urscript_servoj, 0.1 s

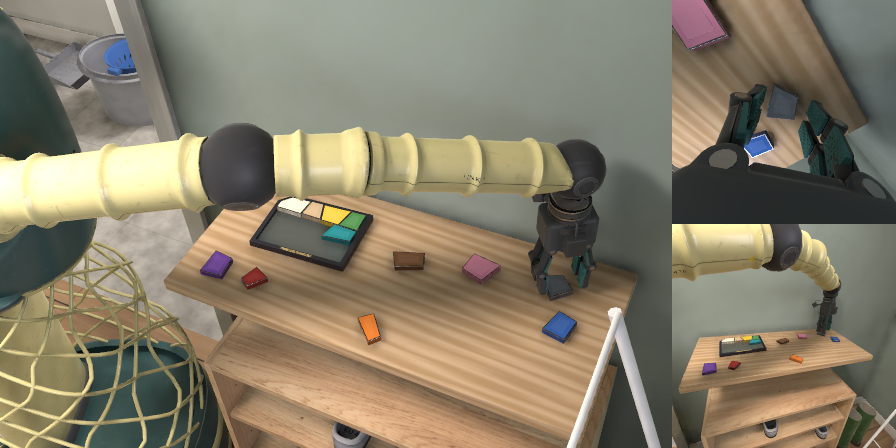R joints 103 5 34 36 -36 -73 -85, 1040 -140 40, 0 0 -100, 98 19 0, 55. Torso joints 630. Base. Camera 840 -1040 1076, -12 70 -71, 99 8 -10
servoj([1.7971, 0.0876, 0.5930, 0.6369, -0.6265, -1.2674, -1.4899])
rq_move(130)
set_torso([0.630])
set_base([0.000, 0.000, 0.0000])

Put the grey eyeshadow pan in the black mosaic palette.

servoj([1.7860, 0.0868, 0.5904, 0.6405, -0.6275, -1.2527, -1.4944])
